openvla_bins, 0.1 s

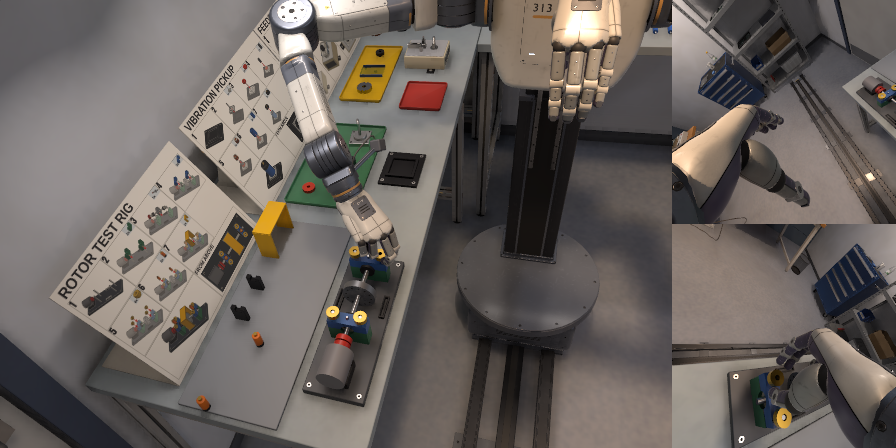R 87 51 1089, 15 67 73, 57 54 -62, 33, tips 15 22 124, 23 71 125, 7 71 125, -10 41 65, -21 40 59. L 307 -188 741, 16 67 73, 30 -73 61, 96, tips 15 12 123, 21 -106 124, 4 -106 125, -13 -107 122, -28 -104 102. Base. Camera 948, -16 -67 -73

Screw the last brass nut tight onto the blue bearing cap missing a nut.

128 128 128 122 106 104 89 128 128 128 128 128 128 128 128 128 128 128 128 128 128 128 128 128 128 128 128 128 255 128 128 128 128 128 128 128 128 128 128 128 128 128 128 128 128 128 128
